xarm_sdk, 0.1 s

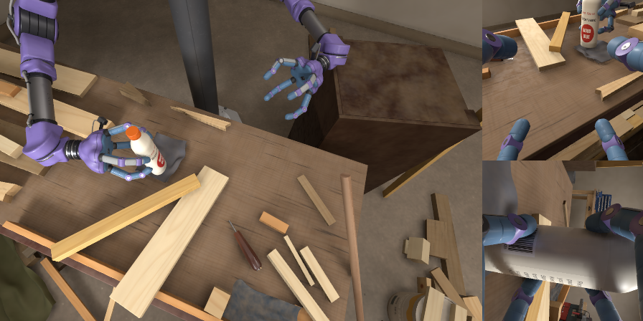R 511 -322 856, 32 92 -23, 72 -8 69, 85, tips 0 -53 178, 51 -3 177, -4 51 178, -54 3 178. L 497 149 902, 26 -95 -15, -69 -29 66, 136, tips 0 77 179, 78 0 178, 0 -78 179, -78 0 179. Camera 922 -193 1500, -38 19 -90, 40 92 3
right.set_servo_cartesian([511.2, -321.9, 855.7, 108.2, -43.8, 148.2])
right.set_gripper_position(368)
right.move_thumb(0.0, -52.9, 177.9)
right.move_index(50.8, -3.3, 177.3)
right.move_middle(-4.4, 51.4, 177.5)
right.move_ring(-54.4, 2.6, 177.8)
left.set_servo_cartesian([497.1, 148.9, 901.9, 102.8, -47.3, 6.0])
left.set_gripper_position(591)
left.move_thumb(0.0, 77.3, 178.6)
left.move_index(77.9, 0.0, 178.4)
left.move_middle(0.3, -78.1, 178.9)
left.move_ring(-77.8, 0.2, 178.6)

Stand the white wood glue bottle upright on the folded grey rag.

right.set_servo_cartesian([511.2, -321.9, 851.8, 108.0, -43.8, 148.3])
right.set_gripper_position(301)
right.move_thumb(-1.0, -32.0, 170.9)
right.move_index(27.6, 16.6, 169.1)
right.move_middle(16.6, 26.4, 167.5)
right.move_ring(-25.4, -16.1, 166.8)
left.set_servo_cartesian([497.0, 148.9, 902.0, 102.8, -47.3, 6.0])
left.move_thumb(0.0, 77.5, 178.3)
left.move_index(77.5, 0.1, 178.4)
left.move_middle(0.5, -78.5, 178.7)
left.move_ring(-78.6, 0.4, 178.4)
